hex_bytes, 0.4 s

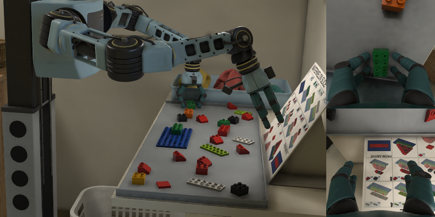R 302 383 1400, 48 88 -7, 13 0 99, 112, tips 19 -66 131, 19 66 131, -19 66 131, -19 -66 131. L 125 536 2088, 0 100 0, -100 0 -5, 46, tips 19 31 131, 19 -31 131, -19 -31 131, -19 31 131. Base. Camera 559, 1 26 97, 100 -3 0

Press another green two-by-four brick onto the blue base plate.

800800800800800800000800800800800800800800800800800800800800800800800800800BB88007A380180084A80180084A8018007B6801800800800
